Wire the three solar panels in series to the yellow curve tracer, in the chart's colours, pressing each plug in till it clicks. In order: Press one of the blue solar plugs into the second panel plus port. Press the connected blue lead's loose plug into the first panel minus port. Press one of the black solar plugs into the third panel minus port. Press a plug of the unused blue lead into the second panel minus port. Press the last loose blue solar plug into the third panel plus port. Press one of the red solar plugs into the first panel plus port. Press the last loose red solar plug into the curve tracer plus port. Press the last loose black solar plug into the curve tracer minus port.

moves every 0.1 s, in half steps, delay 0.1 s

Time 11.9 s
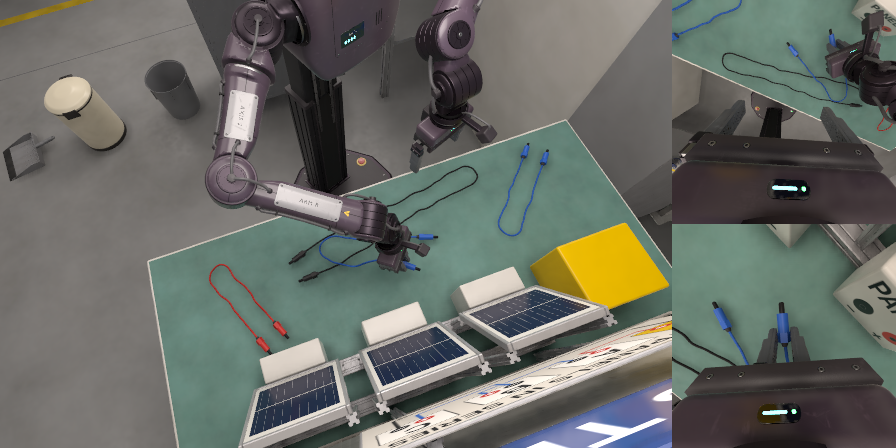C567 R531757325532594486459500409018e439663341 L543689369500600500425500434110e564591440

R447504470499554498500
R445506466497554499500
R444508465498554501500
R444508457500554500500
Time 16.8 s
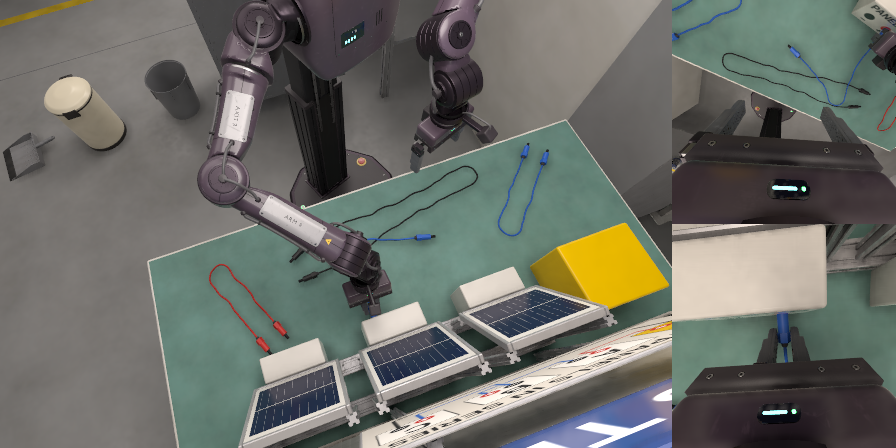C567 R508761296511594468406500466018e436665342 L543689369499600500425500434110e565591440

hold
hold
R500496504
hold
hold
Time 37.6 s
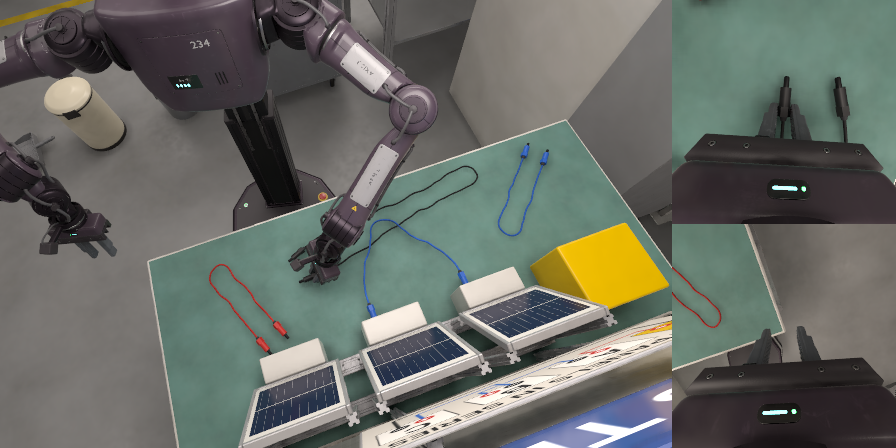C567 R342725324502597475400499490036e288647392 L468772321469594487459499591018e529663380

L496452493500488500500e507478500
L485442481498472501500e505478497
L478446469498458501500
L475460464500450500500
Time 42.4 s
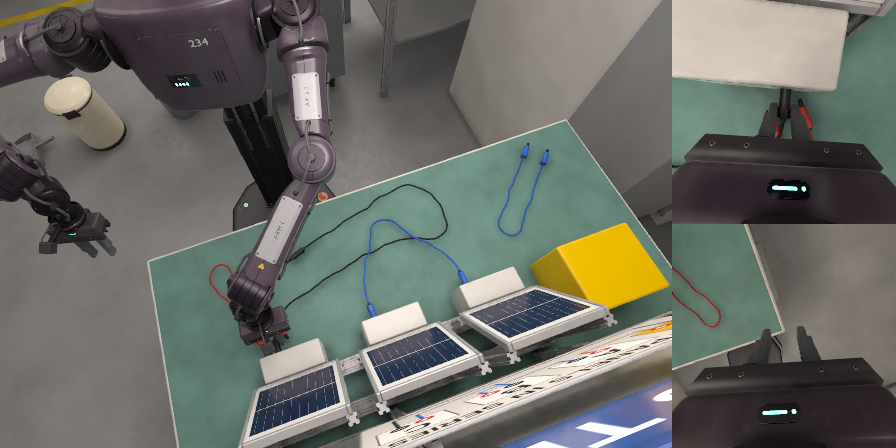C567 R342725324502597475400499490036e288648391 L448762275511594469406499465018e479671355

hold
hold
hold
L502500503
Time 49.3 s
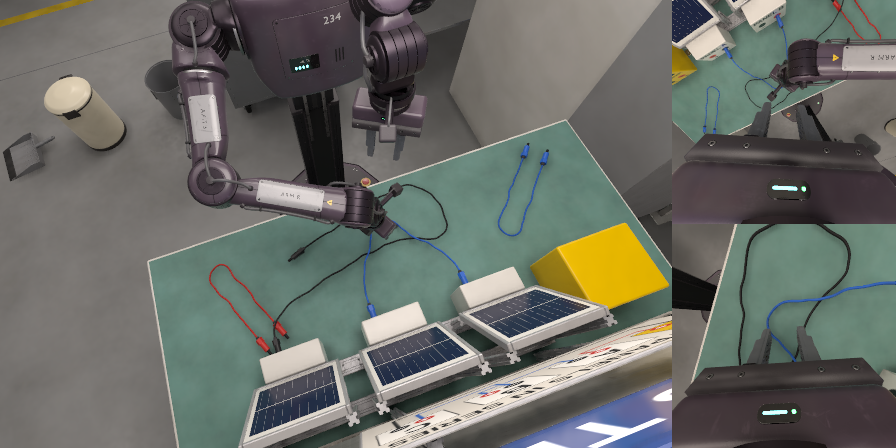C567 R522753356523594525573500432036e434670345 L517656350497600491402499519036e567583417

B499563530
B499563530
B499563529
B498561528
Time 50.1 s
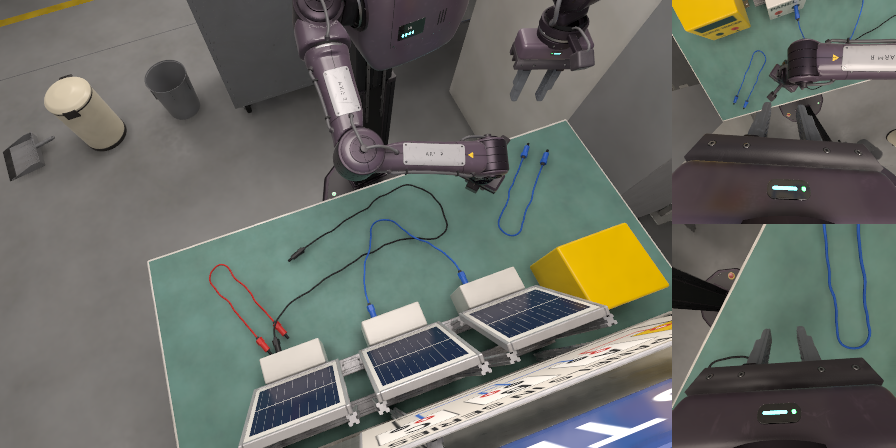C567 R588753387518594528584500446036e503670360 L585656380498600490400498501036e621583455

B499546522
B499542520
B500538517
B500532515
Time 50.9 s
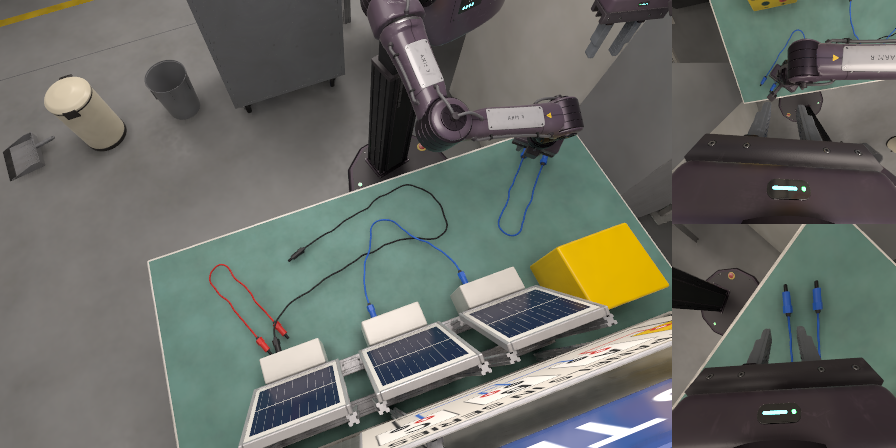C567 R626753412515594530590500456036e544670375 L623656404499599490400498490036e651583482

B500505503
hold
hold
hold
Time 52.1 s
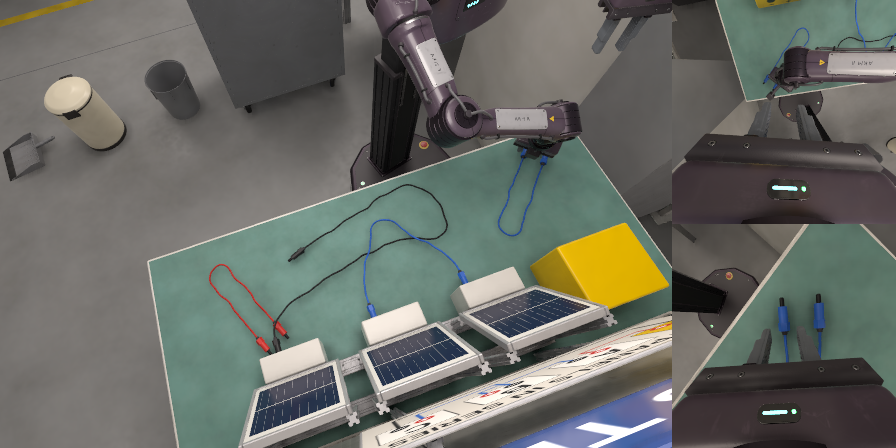C567 R630765417515594531590500457036e551676381 L626656406500600490401499489036e653583485

R502522506
R499512506500498500500
R498504504
hold
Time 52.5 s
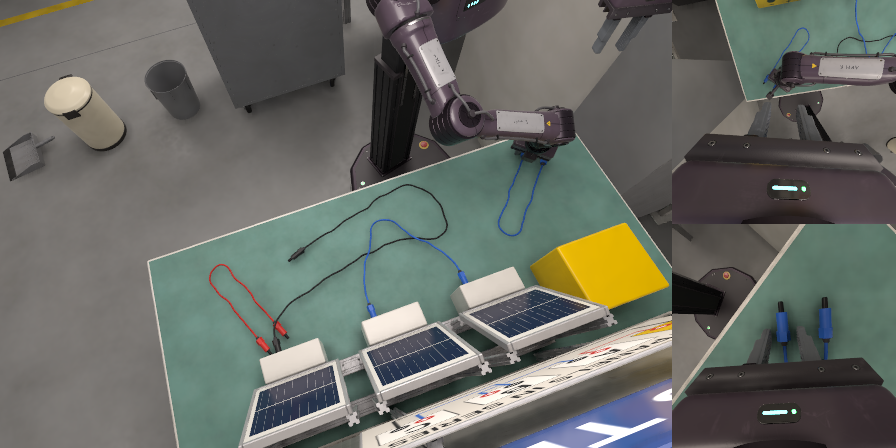C567 R631771419515594530590500457036e553679384 L626656406500600490401499489036e653583485

hold
R498498501500500500464
hold
hold
hold
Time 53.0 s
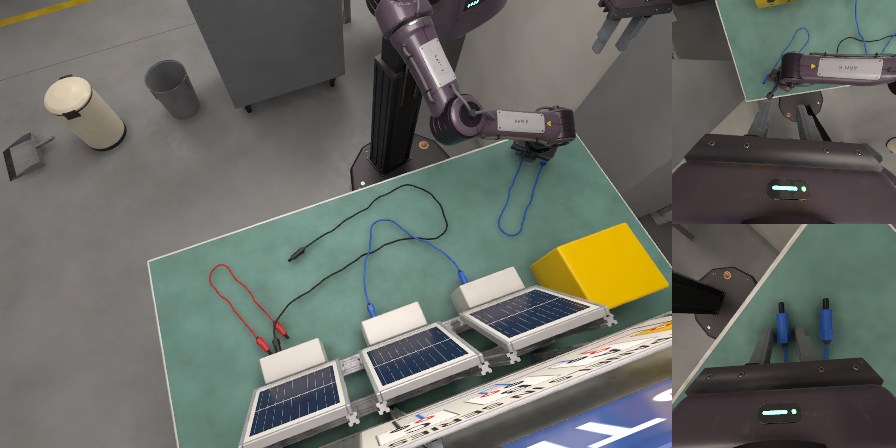C567 R631772419514594531591500458025e554679384 L626656406500600490401499489036e653583485

hold
hold
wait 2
R493474497500506500500
R484450489500512500500
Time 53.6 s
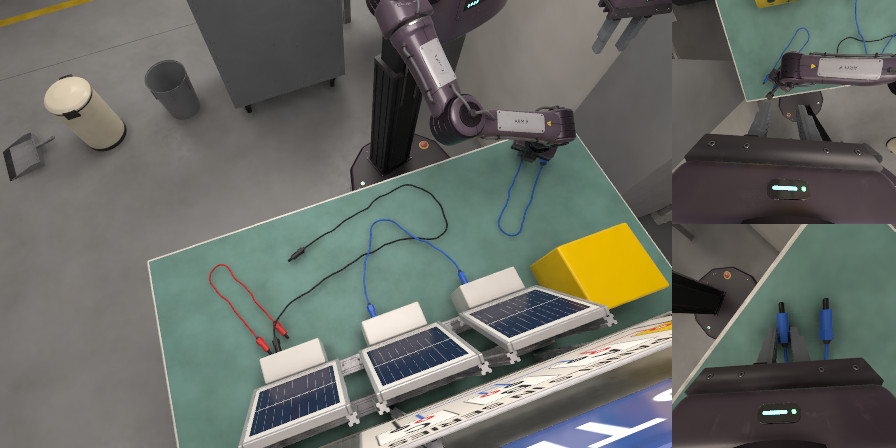C567 R631771419514594531590500457018e554679384 L626656406500600490401499489036e653583485

R465436475500526500500
R447434462502542499500
R435450451502552499500e398488463
R429472445502556499500e396492474
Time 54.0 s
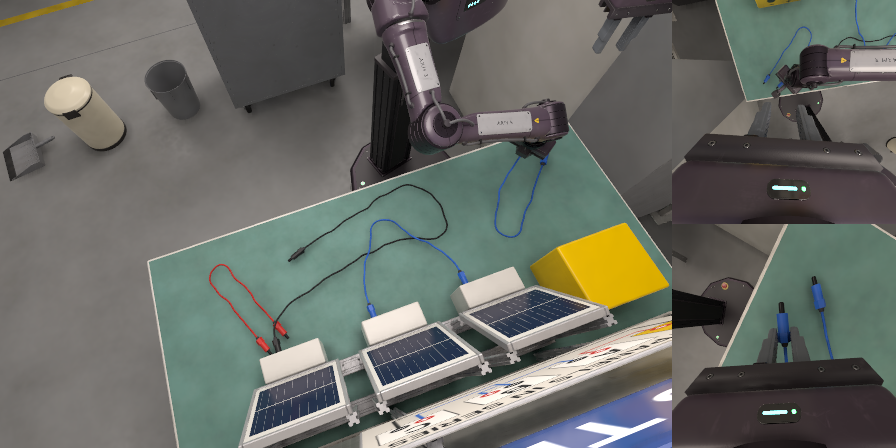C567 R623757412522594526577499436018e540676377 L626656406500600490401498489036e653583485

R429486445500558500500
R431494444500558500500
R431498444500558500500
R431498444500558500500
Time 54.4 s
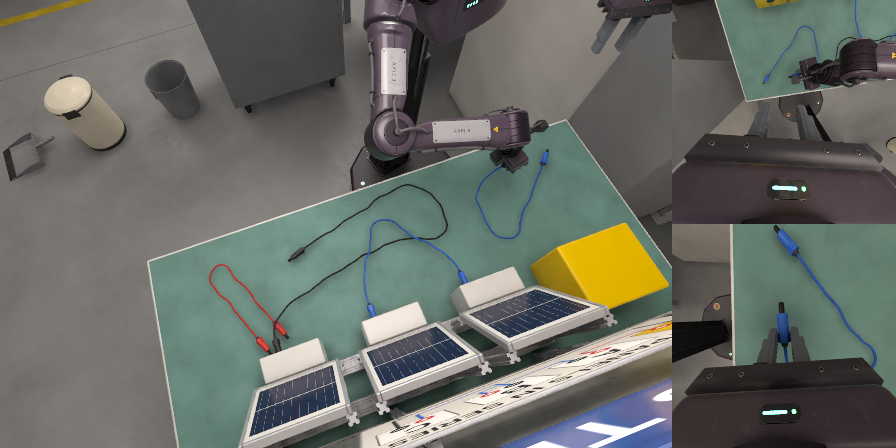C567 R608755399532594514542500409018e517675373 L626656406500600490401499489036e653583485

R429498445500558500500
R428498444502558499500
R428498444499558498500e427476516
R428498444500558500500
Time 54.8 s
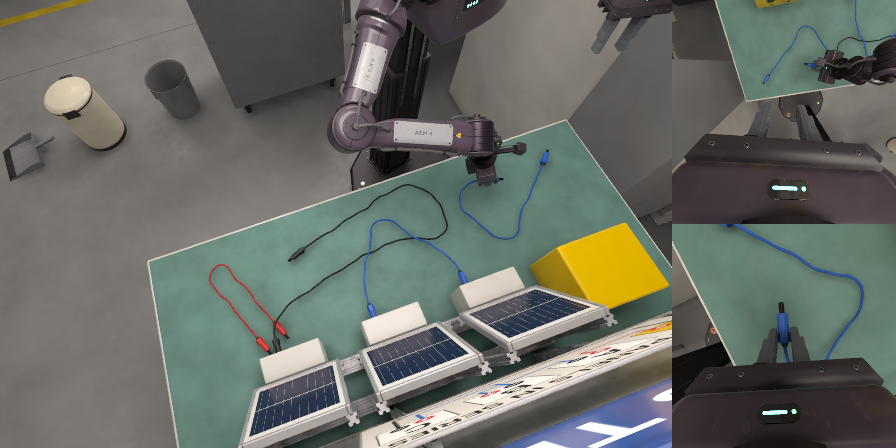C567 R592754385535594499497500400018e497672375 L626656406500600490401499489036e653583485

R427498445500558500500
R427496445500556500500
R428496446500556500500
R428498446500558500500
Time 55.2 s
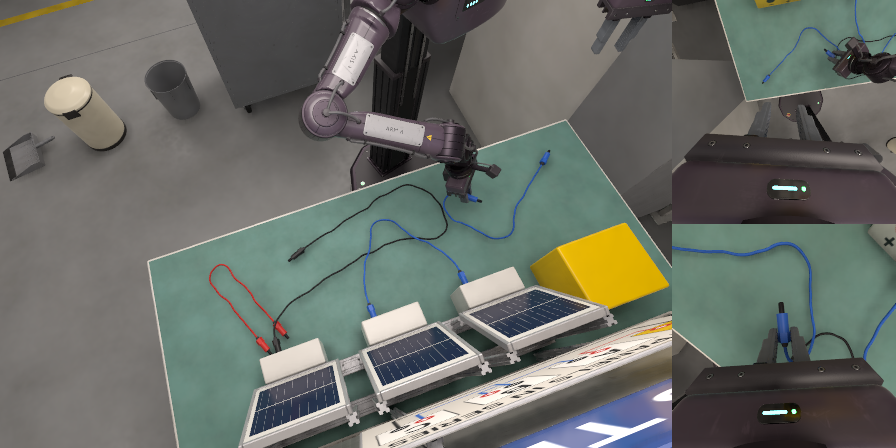C567 R576754372532594484454500411018e482666380 L626656406500600490401499489036e653583485

R427500445498558501500
R424500444498558501500
R424498444498558501500
R425498446498558501500
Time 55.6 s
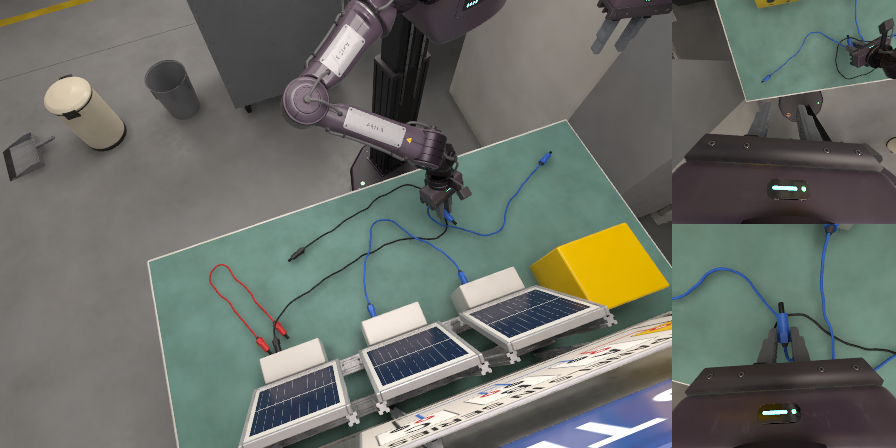C567 R559754359521593472420500440018e473661384 L626656406500600490401499489036e653583485

R424498449500558500500
R427496449500556500500
R441496459498544501500
R456498471498532501500
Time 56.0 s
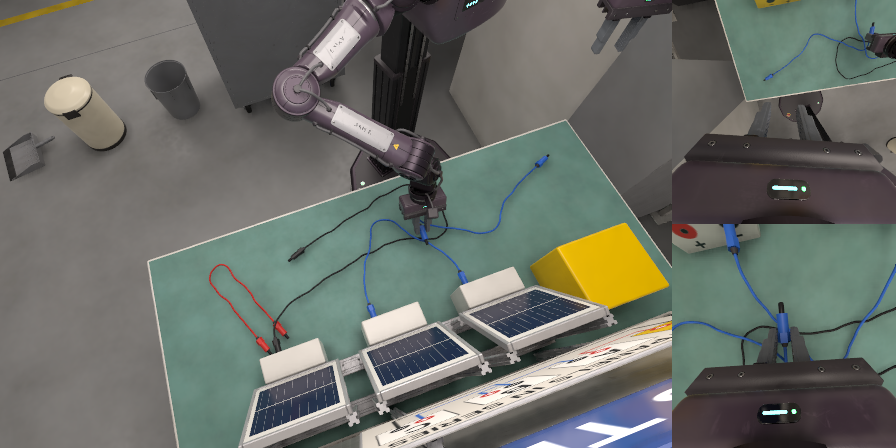C567 R542754347508593465402500479018e469658387 L626656406500600490401499489036e653583485

R477498486500518500500
R492498498
hold
hold
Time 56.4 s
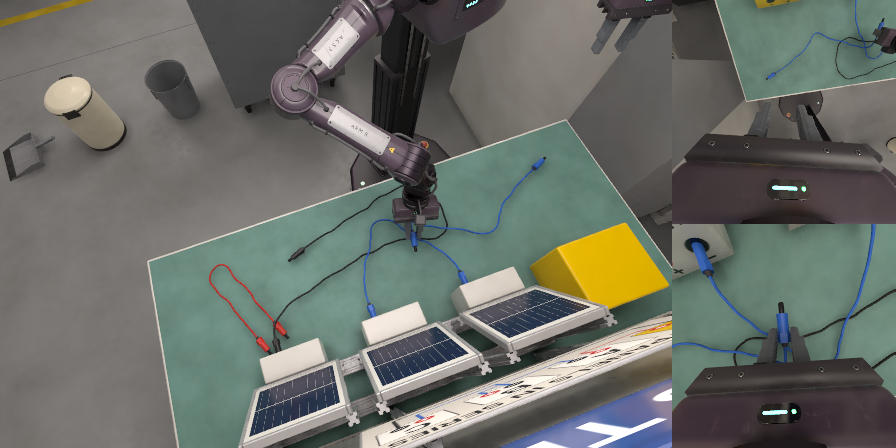C567 R538754344504593464400500490018e468657388 L626656406500600490401499489036e653583485

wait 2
R501498502
R504498502
hold
R502496503
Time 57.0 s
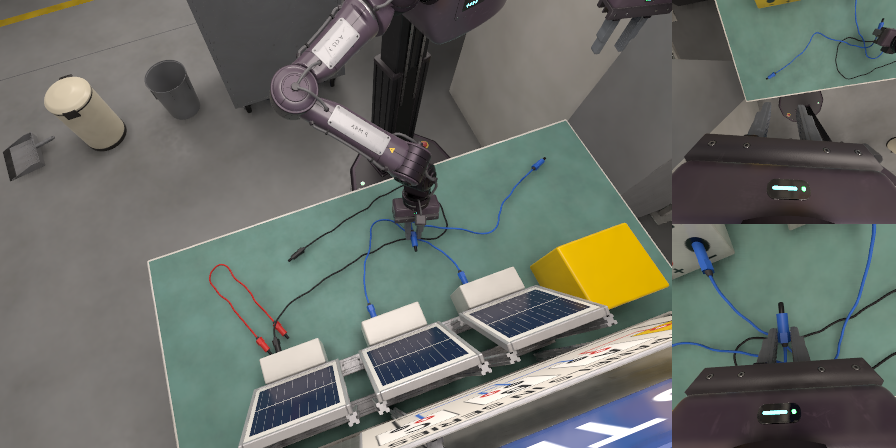C567 R538754344504593464401500490018e468657387 L626656406500600490401499489036e653583485

hold
hold
hold
hold
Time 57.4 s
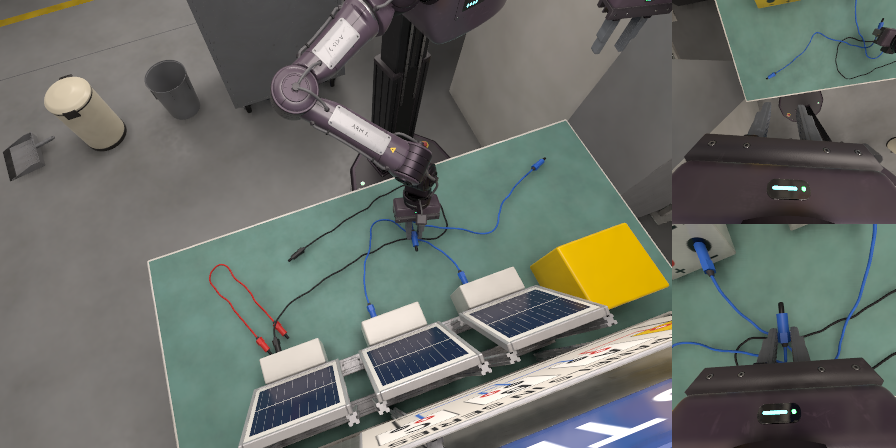C567 R538754344504593464401500490018e469657387 L626656406500600490401499489036e653583485

hold
hold
B499498501
B496490506
B493480512
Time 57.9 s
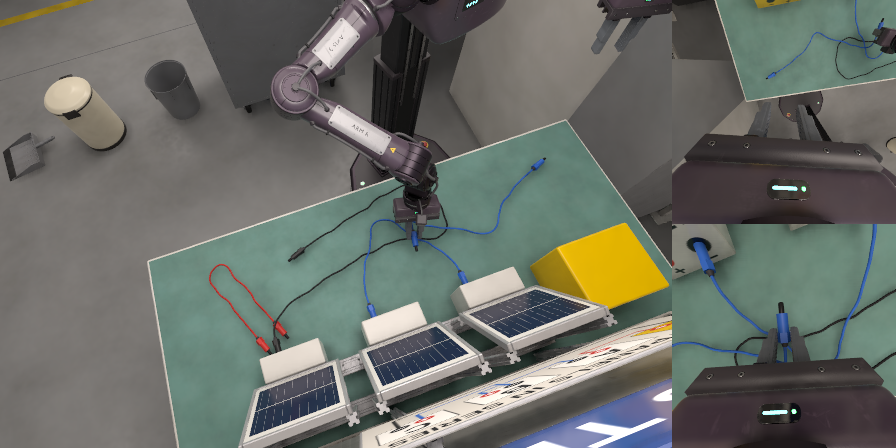C567 R538754344504593464401500490018e468657387 L626656406500600490401499489036e653583485

B489471518
B486462523
B484455527
B483450530
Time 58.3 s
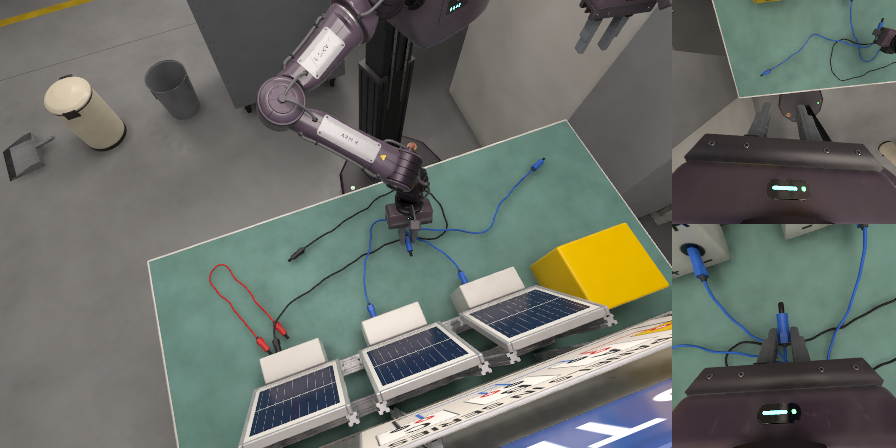C567 R532753339506593464401500483018e461657380 L616656407500600490401498483036e641583487

B482448532
B482447533
B482449531
B483453529
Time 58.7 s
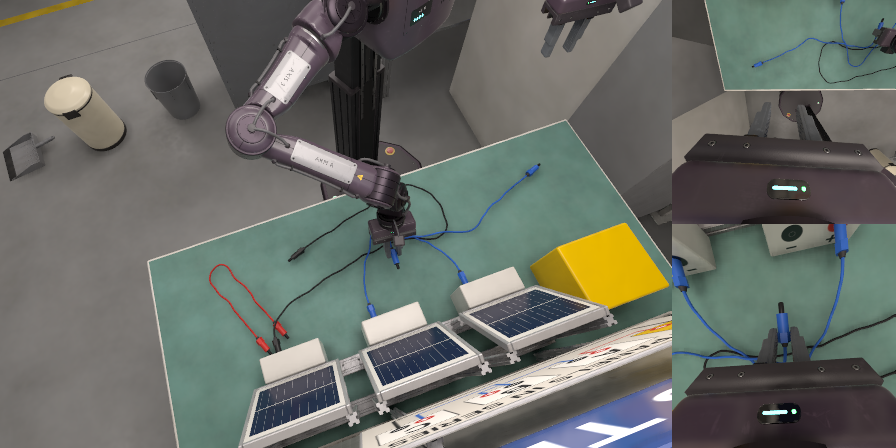C567 R523754330510593465403500474018e449657364 L599656405501600490404499473036e617583488

B485459526
B488466521
B491475515
B494485509
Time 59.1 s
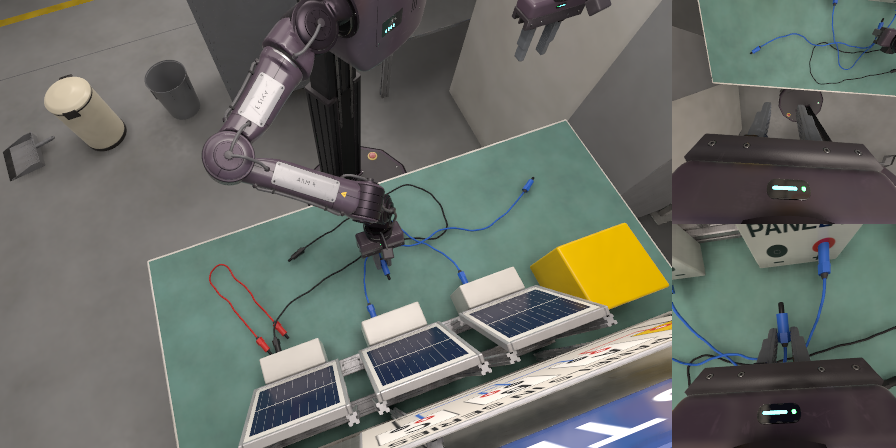C567 R516754323512593466406500467018e440657351 L587656404502600490406499466036e598583488

hold
hold
hold
hold
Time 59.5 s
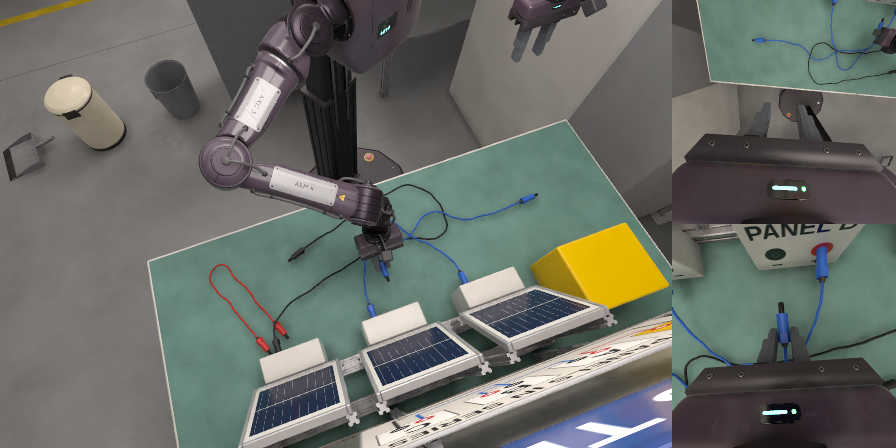C567 R517754323512593466406500466018e438657348 L587656404502600490406499465036e594583488

hold
hold
hold
hold
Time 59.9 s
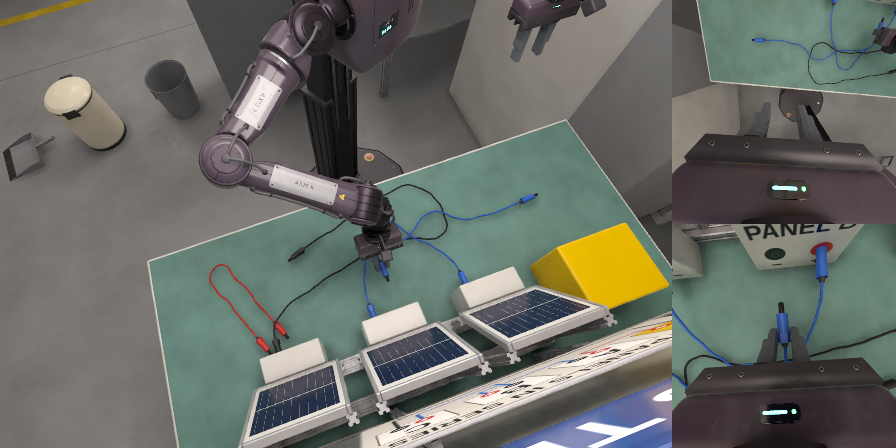C567 R516754323512593466406500466018e438657348 L586656404502600491406499465036e594583487

hold
hold
R499498503
hold
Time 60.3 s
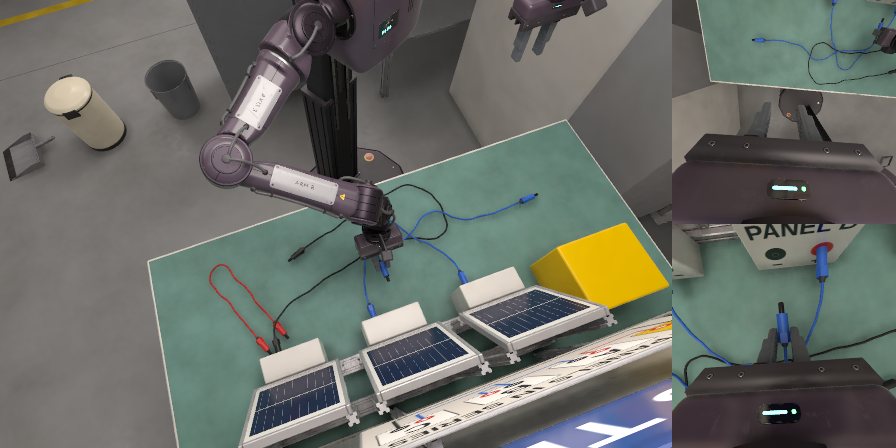C567 R516754323512593466406500466018e438657348 L586656404502600490406499465036e594583488

R499500498
R506508487
R516518473
R524524456
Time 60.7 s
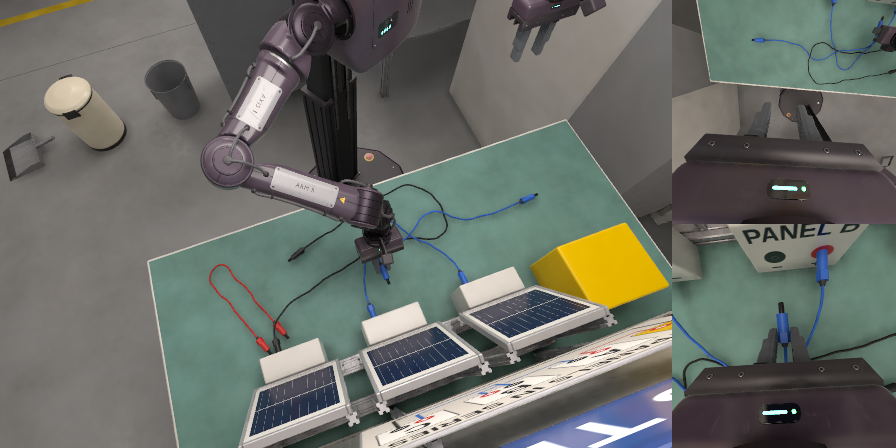C567 R517755320512593466406500466018e439658348 L586656404502600490406499465036e593583487

R525526446498500501500
R520520454
R514510467
R506502484
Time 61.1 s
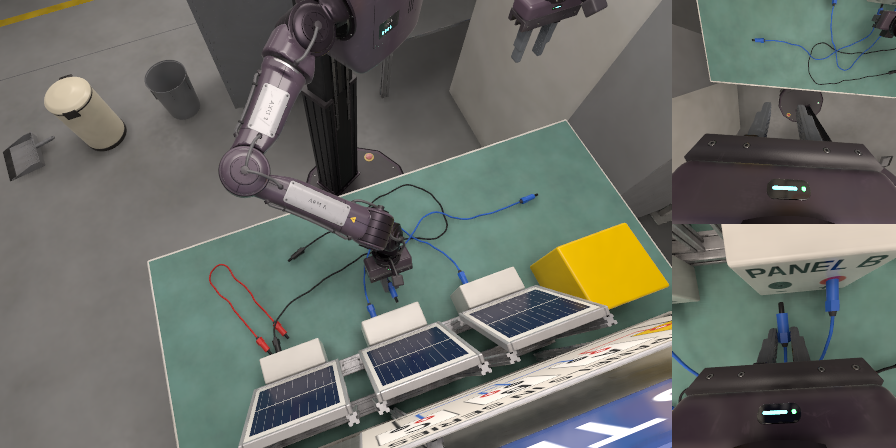C567 R522761309512593466406499466018e445663346 L586656404502600491406499465036e594583487

hold
hold
hold
hold
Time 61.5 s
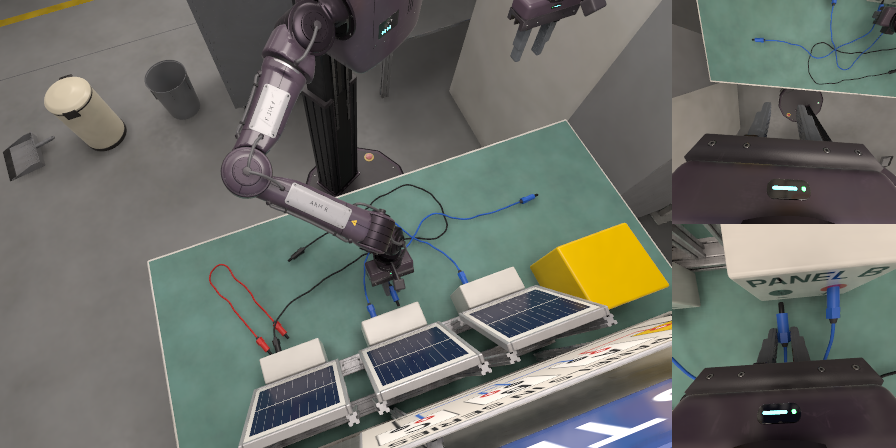C567 R523761308512593466406500466018e446664346 L586656404502600490406499465036e594583488

hold
hold
hold
hold
hold
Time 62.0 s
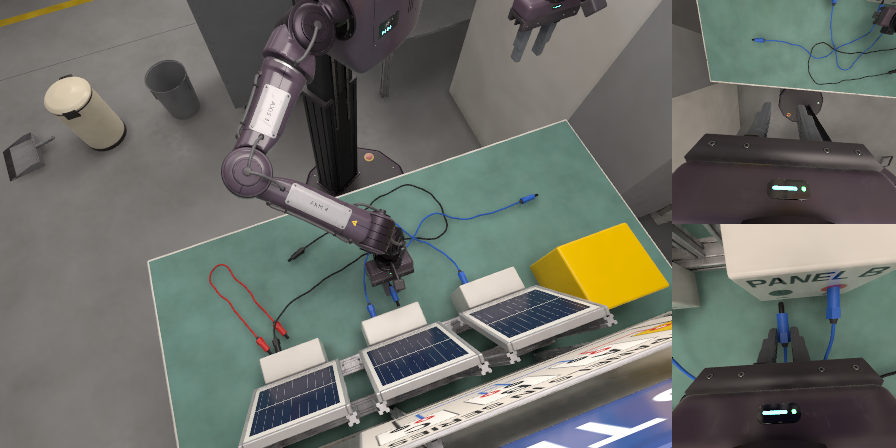C567 R523761308512593466406500466018e446664346 L586656404502600491406499465036e594583488

R500498500
R501498494501500502500
R503498493
R503498493
R503498493500500500500
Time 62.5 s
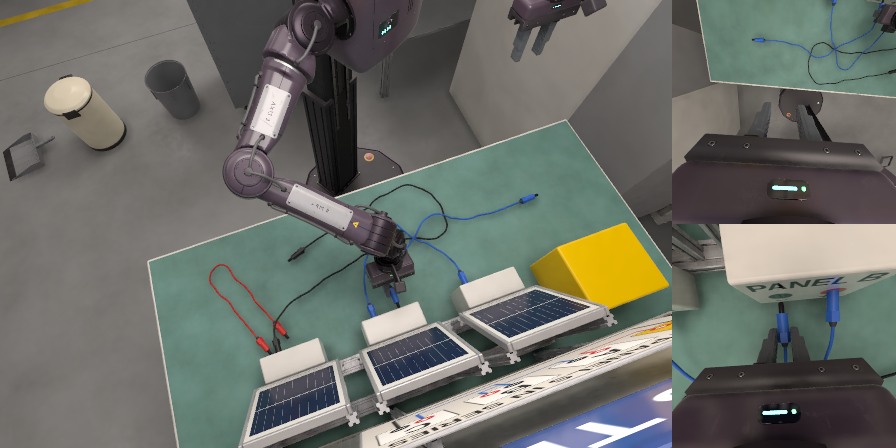C567 R523761307511594467406499466018e447664345 L586656404502600490406499465036e594583488

R503498493
R503498493
R502496492
R502496492
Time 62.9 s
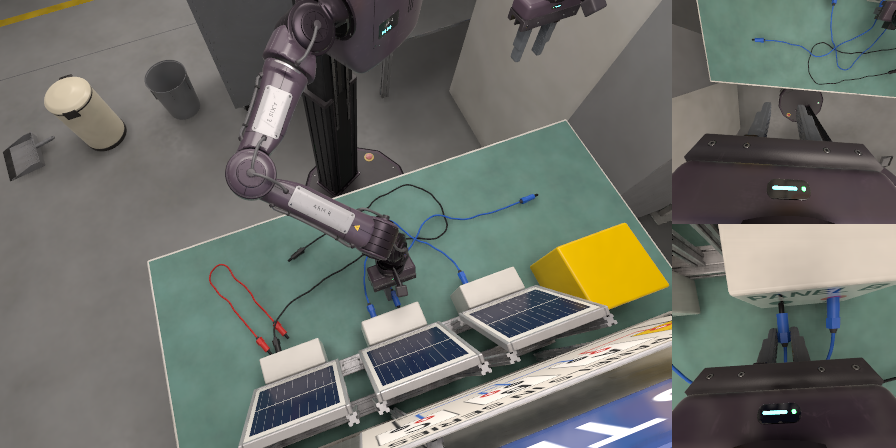C567 R524761305511594467406499466018e448665345 L586656404502600490406499465036e594583488

R504498491
R504498488
R506498487
R506498487
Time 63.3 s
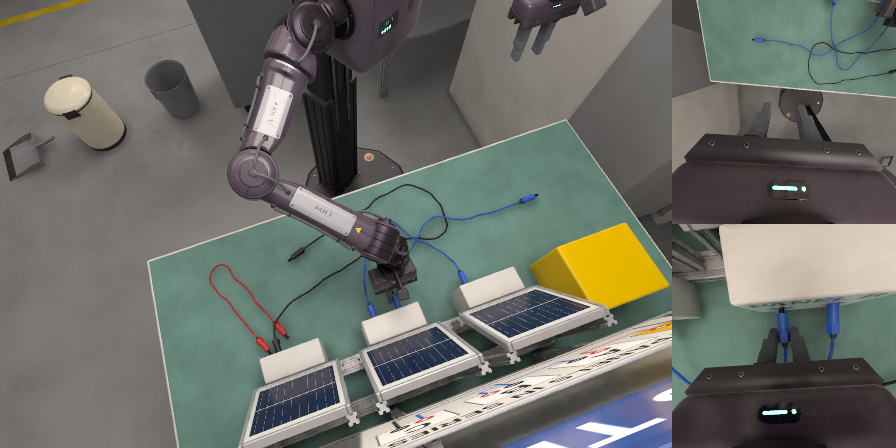C567 R524761303511594467406499466018e449665345 L586656404502600490406499465036e593583487

R506498484
R507498481
R508498476
R509498477
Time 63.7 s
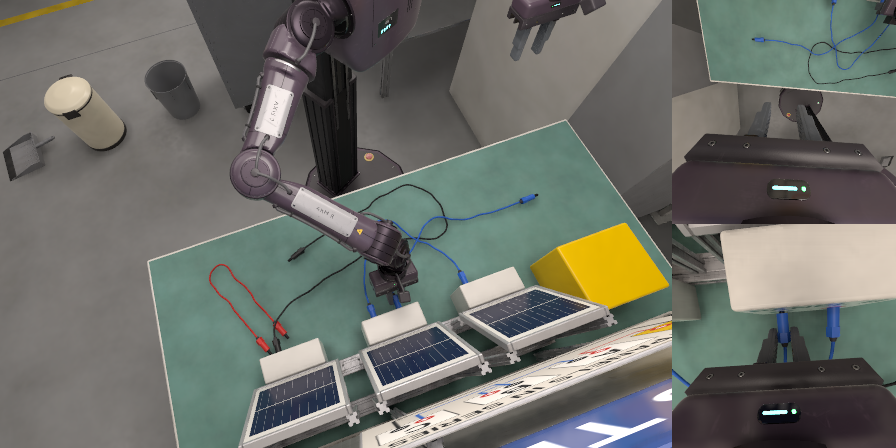C567 R524761302511594468406499465018e451666345 L586656405502599490406499465036e593583487

R500500500500500500500
R500498500496500498500
hold
hold
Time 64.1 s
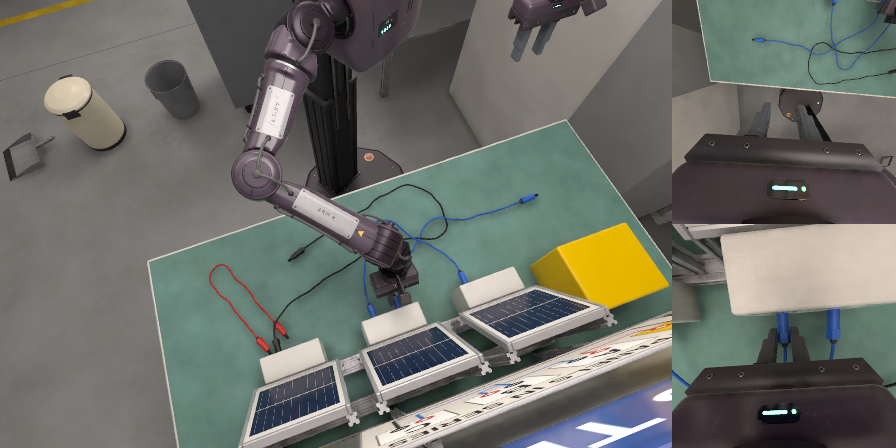C567 R525761301511594468406499465018e451666345 L586656404502600490406499465036e593583487

hold
hold
R500496500497502499500
R499496503
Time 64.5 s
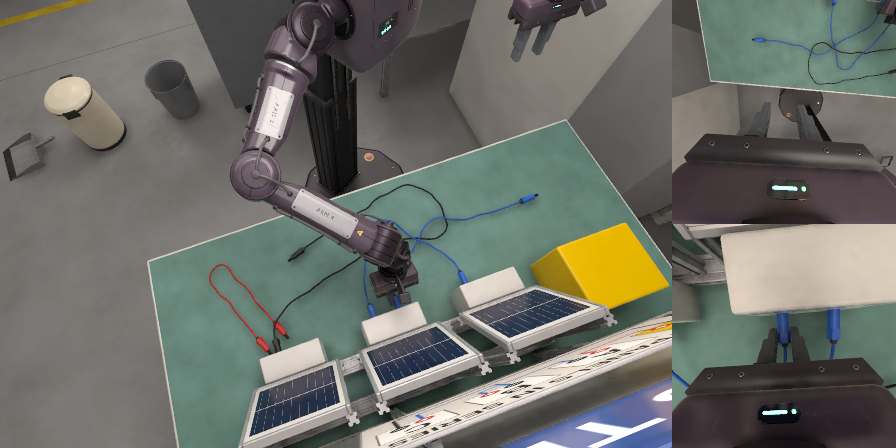C567 R525761301511594468406499465018e451666345 L586656404502600490406499465036e594583487

hold
hold
hold
R499496503499500498518
